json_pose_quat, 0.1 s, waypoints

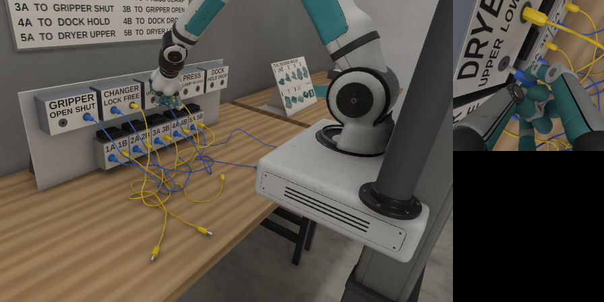R 712 -59 234, 50 -27 -82, -70 44 -57, 29, tips 0 28 99, 9 -7 145, 16 22 108, -10 7 146, 15 4 119. Base. Camera -81 675 593, 51 -74 -45, -80 -60 9
{"arm": {"position": [0.712, -0.059, 0.234], "rotation": [0.159, -0.467, 0.832, -0.252], "gripper": 0.029, "thumb": [0.000, 0.028, 0.099], "index": [0.009, -0.007, 0.145], "middle": [0.016, 0.022, 0.108], "ring": [-0.010, 0.007, 0.146], "little": [0.015, 0.004, 0.119]}, "base": [0.000, 0.000, 0.000]}

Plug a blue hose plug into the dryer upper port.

{"arm": {"position": [0.713, -0.061, 0.234], "gripper": 0.026, "thumb": [0.000, 0.028, 0.100], "index": [-0.007, 0.003, 0.133], "ring": [0.004, -0.006, 0.133], "little": [0.016, 0.006, 0.117]}}
